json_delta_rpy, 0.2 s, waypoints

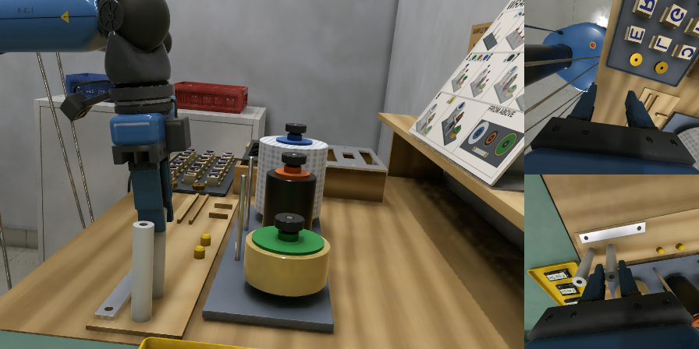R 380 -318 107, 14 0 -99, 1 100 0, 26. L 247 106 83, -1 1 -100, 99 10 -1, 52. Base. Camera 525 -860 303, -5 97 -24, 99 7 8

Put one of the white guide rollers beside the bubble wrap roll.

{"right": {"position": {"x": 0.1, "y": 0.0, "z": 0.0}, "grip": 0.00}, "left": {"position": {"x": 0.0, "y": 0.0, "z": 0.2}, "rotation": {"roll": 0.0, "pitch": 0.1, "yaw": -0.1}}, "base": {"forward": -0.1, "left": -0.1, "turn_left": 0.0}}
